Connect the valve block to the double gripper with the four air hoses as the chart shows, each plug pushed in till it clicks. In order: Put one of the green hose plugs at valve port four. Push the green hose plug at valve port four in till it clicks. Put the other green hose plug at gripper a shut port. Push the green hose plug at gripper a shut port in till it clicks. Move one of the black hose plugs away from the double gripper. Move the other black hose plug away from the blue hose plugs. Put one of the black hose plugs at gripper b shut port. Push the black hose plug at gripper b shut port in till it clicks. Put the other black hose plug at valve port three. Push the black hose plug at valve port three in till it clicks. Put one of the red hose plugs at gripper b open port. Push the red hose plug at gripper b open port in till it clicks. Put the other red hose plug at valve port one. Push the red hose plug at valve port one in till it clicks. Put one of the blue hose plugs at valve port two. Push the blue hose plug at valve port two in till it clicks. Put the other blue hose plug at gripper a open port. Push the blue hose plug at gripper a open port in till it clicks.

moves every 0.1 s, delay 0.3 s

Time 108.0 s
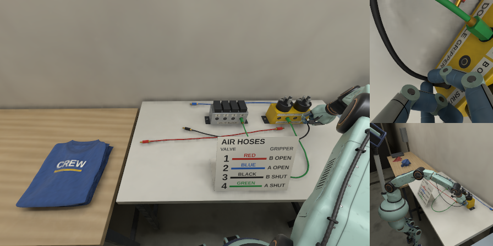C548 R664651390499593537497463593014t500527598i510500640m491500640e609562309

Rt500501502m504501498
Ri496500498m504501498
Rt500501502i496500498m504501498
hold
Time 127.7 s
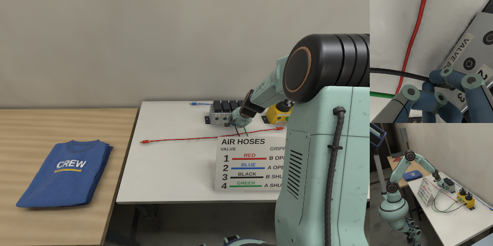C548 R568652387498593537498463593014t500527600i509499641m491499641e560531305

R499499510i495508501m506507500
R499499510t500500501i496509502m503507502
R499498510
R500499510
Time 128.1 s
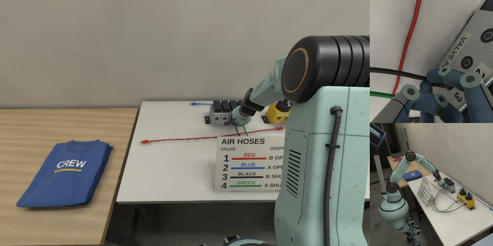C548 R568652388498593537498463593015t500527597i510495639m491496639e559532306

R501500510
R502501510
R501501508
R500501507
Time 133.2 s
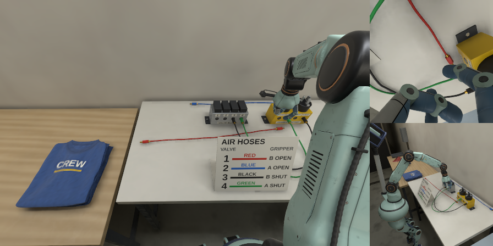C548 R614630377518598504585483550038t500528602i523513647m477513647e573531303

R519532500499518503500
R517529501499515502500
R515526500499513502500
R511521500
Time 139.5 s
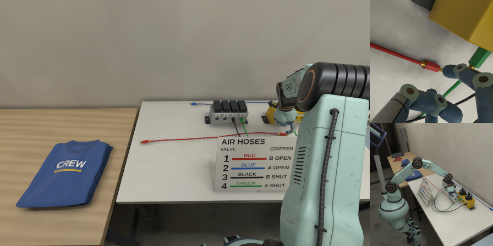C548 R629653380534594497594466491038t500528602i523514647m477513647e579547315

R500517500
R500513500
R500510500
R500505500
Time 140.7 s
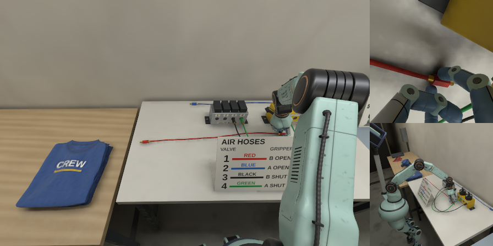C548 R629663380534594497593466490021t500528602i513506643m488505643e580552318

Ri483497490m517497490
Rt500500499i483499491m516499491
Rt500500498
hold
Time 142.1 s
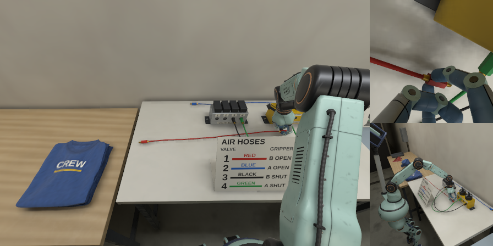C548 R629655380534594497593466490019t500528600i512502642m488501642e579548316

hold
R500500500
R501498500
R503491497500498500500
R507484494499496500500
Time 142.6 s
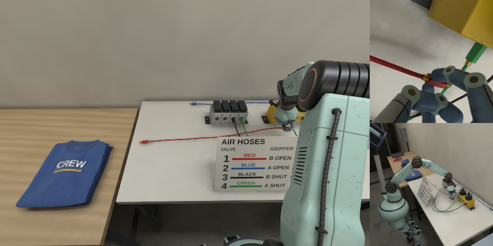C548 R629651380534594497593466490019t500528600i512502642m488501642e579546314

R509477491500490500500
R511474490500485500500
R511473489500482498500
R510473489500482495500
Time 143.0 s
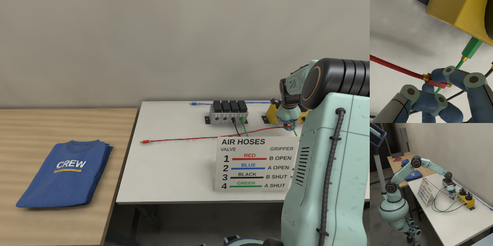C548 R631646378534594498594466494019t500528600i512502642m488501642e579541311

R510474489500482494500
R511474490501482495500
R513475489502482495500
R515476489502482495500
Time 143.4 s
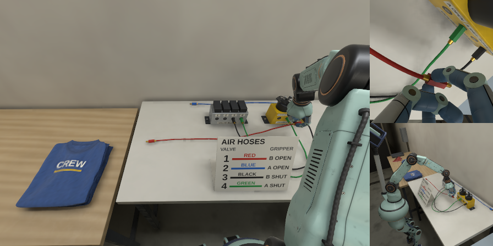C548 R636634374538592508590462519019t500528600i512502642m488501642e577532302

R518478488501482496500
R520482488501482497500
R520490490501485498500
R517497493500488499500
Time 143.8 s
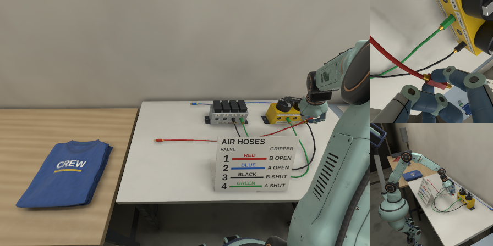C548 R642624370540589521579455541019t500528600i512502642m488501642e577524292

R516501496500490500500
R516502496500491500500
R515503497499491501500
R514504498499490501500
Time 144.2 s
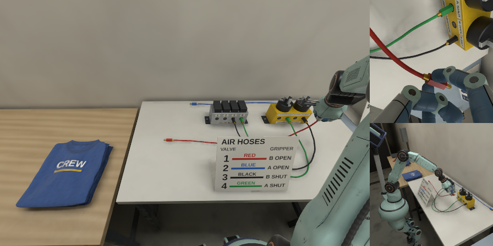C548 R649620366537588530568453556019t500528600i512502642m488501642e580523289

R515505499499490501500
R515506501498490501500
R513511508497487501500
R508517516497484502500
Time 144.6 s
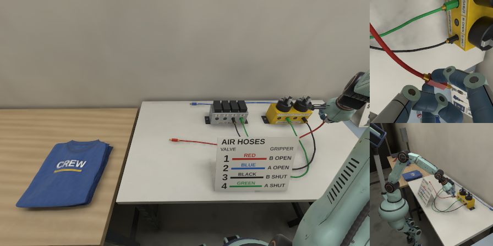C548 R656622365531589534560454566019t500528600i512502642m488501642e585525289

R501521520496482503500
R495521519495481503500
R492523517495481502500
R493525516495482502500
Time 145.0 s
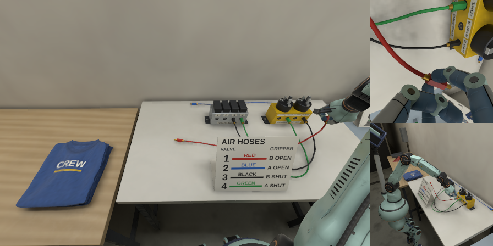C548 R660627370521591536546459579019t500528600i512502642m488501642e593532294

R494526515495482501500
R494526515495482501500
R494526514497482501500
R495525512499483500500
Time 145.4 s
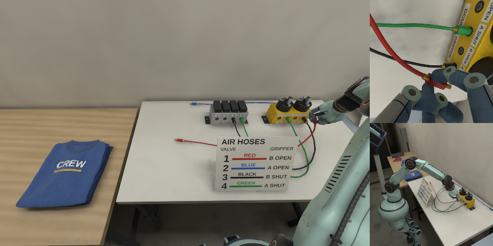C548 R657638377508594532523467591019t500528600i512502642m488501642e598542302

R495521510500489500500
R496515508500496500500
R498508504
hold
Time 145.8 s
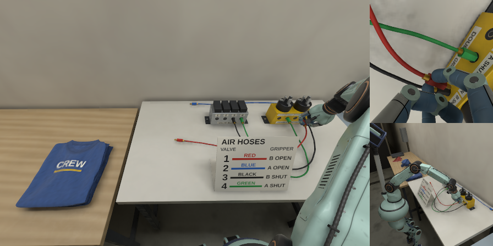C548 R654649383500596529499471596019t500528600i512502642m488501642e602552307

R500500500
hold
hold
hold
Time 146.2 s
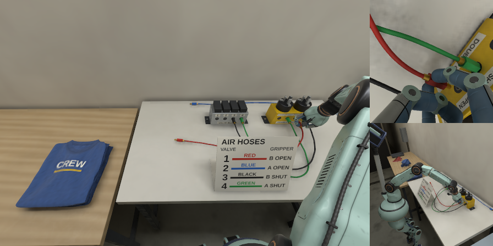C548 R653651385499596529498471596019t500528600i512502642m488501642e602553308

R500501503500498500500
R500501506500496500500
R500501507500496500500
R500500506500497500500
R500500503500498500500
hold
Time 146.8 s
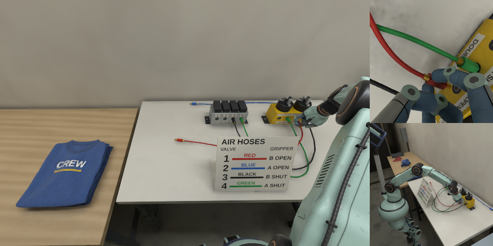C548 R653652386498596529494471595019t500528600i512502642m488501642e602556309

hold
hold
R500500501500499500500
R500500503
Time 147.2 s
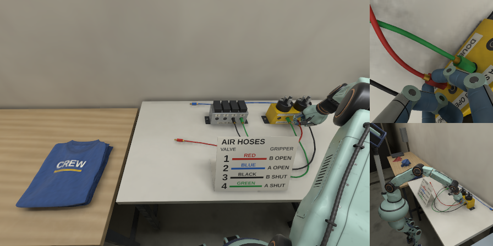C548 R653652388498596529492471595019t500528600i512502642m488501642e603556310

R500500504500499500500
R500500504
R500499504
R500498504
R501498504
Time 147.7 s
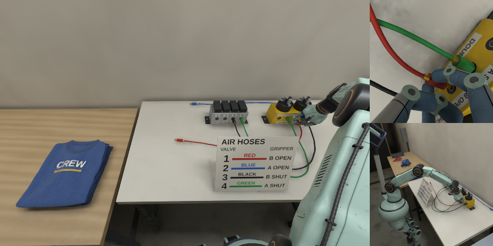C548 R653652389497596529491471595019t500528600i512502642m488501642e603558310

R501498504
R500499504
R499500505
R499500506
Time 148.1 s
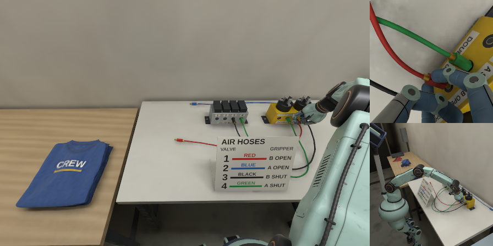C548 R653651390497596529491471595018t500528600i512501641m488500641e603559311

R500499506
R500499505
hold
R499500501
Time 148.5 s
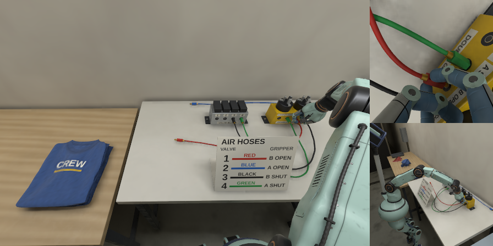C548 R653651391497596529491471595019t500528600i512499641m488498640e603560312

R500500499
R500500499
hold
hold
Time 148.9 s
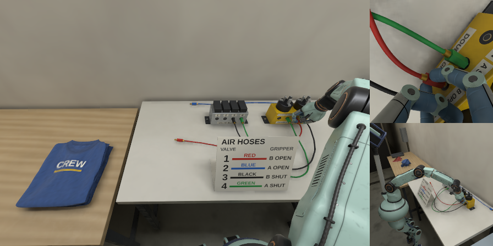C548 R653651392497596529491471595019t500528600i512500641m488498641e603560311

hold
Ri508505499m492505499
hold
Rt500500501i507505499m493506499
Ri509507500m490507501
Rt500500502i505506504m496506504
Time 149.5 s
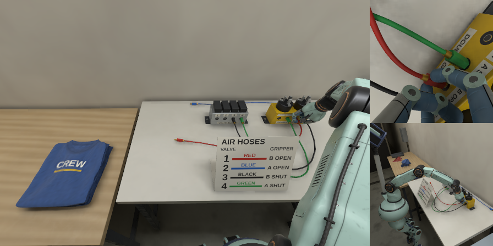C548 R653651391497596529491471595021t500528600i513502640m486501640e603559311

Ri500504504m500504504
Ri496501503m504502503
Ri497501503m503502503
Ri499501503
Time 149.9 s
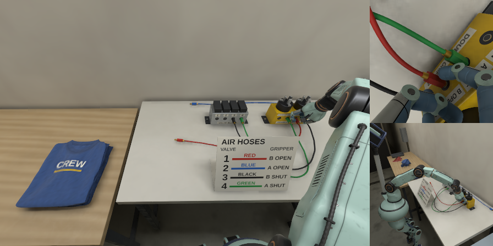C548 R653651392497596529491471595035t500528602i523510642m477509642e603560311

Rm500501502
hold
hold
R500501495502502501500
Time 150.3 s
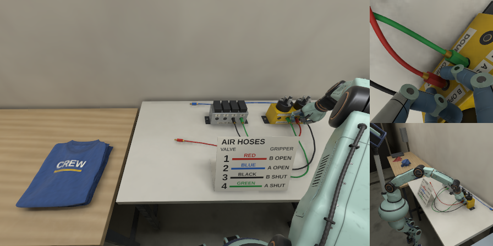C548 R653651391497596529491471595033t500528602i520511646m480511646e603560311

R499502490505504501500
R499502487506504500500
R500502488505504500500
R500501492503503500500
hold
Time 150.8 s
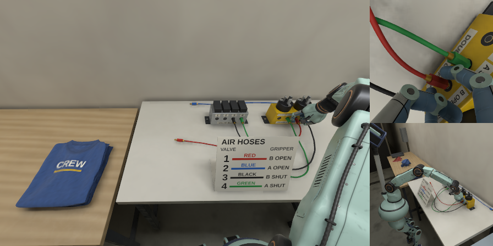C548 R653652389498594534494466594033t500528602i520511647m480511646e602555309

hold
hold
Ri496498501m504498501
Ri491495496m509495496
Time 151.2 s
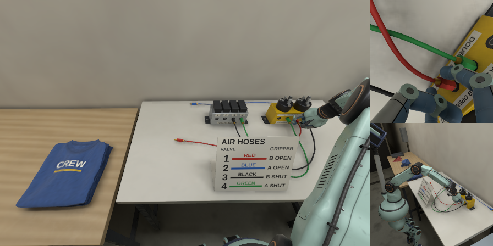C548 R653652386499593537497463593033t500528602i520511647m480511646e602552307

Ri491495496m509495496
Ri491495496m509495496
Ri491495495m509495495
Ri491495495m508495495
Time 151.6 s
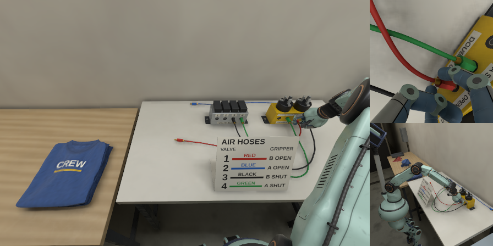C548 R653652386499593537497463593023t500528602i513507644m487507644e602552307

Ri491496495m509496495
Rt500500498i491496495m509497495
Rt500499499
Rt500499499i491497495
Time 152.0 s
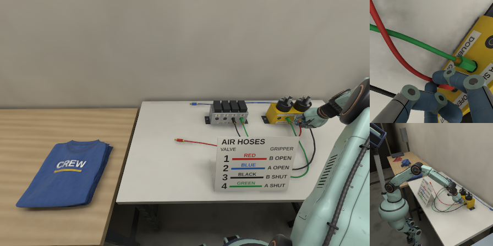C548 R653652386499593537497463593016t500528602i509504642m491504642e602552307

Rt500499499
hold
R500500500
R500500502
R501499505
R501498507
R501498508
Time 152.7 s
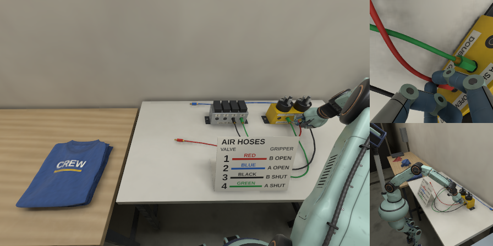C548 R653652387499593537497463593015t500527600i509504642m491503641e602553307

R501499508
R501500509t500500498
R500500509i491504497m508504497
R499501509i494505499m508506498
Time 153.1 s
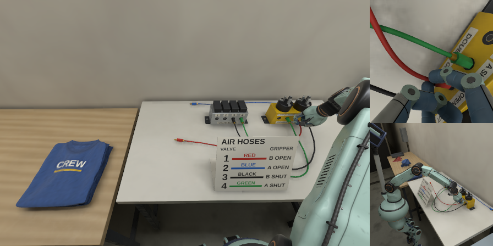C548 R653652389499593537497463593014t500527600i509498640m491498640e603554309

R499500509m505506500
R499499509t500500501i495508500
R499499509i495509501m504509501
R500499509
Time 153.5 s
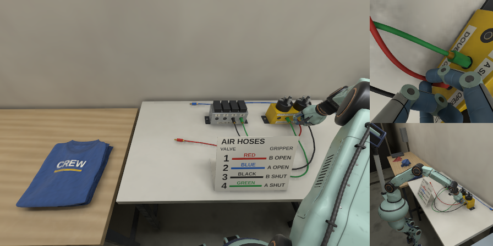C548 R653652391499593537497463593016t500527598i510494639m491495638e603556310

R501500509
R501501509
hold
R500500505
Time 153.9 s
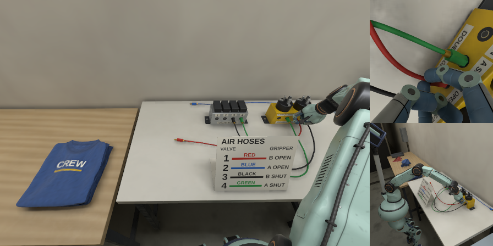C548 R653651392499593537497463593017t500527599i509494639m491494638e603556310

R500501502
R500501498
R500501495
R500501494
